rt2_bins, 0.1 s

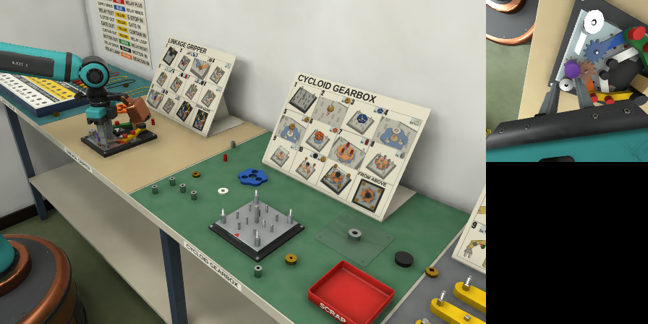R 397 -323 899, 0 0 -100, 96 26 0, 31. Base. Camera -473 -1258 1498, 77 39 -50, 44 -90 0

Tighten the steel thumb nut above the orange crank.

0 128 128 128 129 128 142 184 128 128 128
